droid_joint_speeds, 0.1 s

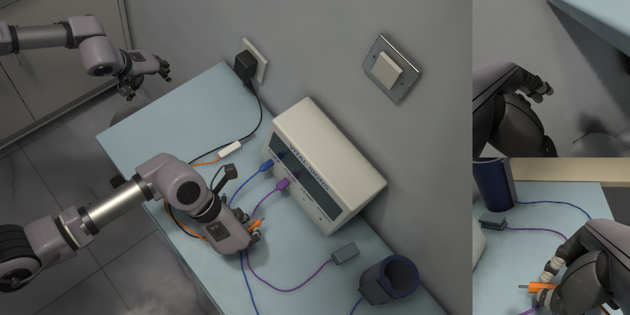R joints 11 17 81 -22 -72 119, 535 -503 879, 56 -3 -83, -23 -97 -12, 0, tips 15 34 124, 21 55 125, 5 45 63, -12 43 56, -28 40 51. L joints 30 -16 40 153 36 -160, 595 -12 734, 0 0 -100, -100 0 0, 96, tips 15 12 123, 26 -105 124, 5 -106 125, -16 -106 122, -40 -102 103. Torso joints 516. Camera 270 -651 1855, 31 27 -91, 79 -61 9

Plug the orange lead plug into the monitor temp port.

[0.22, 0.02, -0.31, 0.01, 0.10, 0.00, 1.00, 0.000, 0.000, 0.000, 0.000, 0.000, 0.000, 0.000, 0.000, 0.000, 0.000, 0.000, 0.000, 0.000, 0.000, 0.000, 0.01, 0.00, -0.01, 0.00, 0.00, 0.00, 0.00, 0.000, 0.000, 0.000, 0.000, 0.000, 0.000, 0.000, 0.000, 0.000, 0.000, 0.000, 0.000, 0.000, 0.000, 0.000, 0.000]
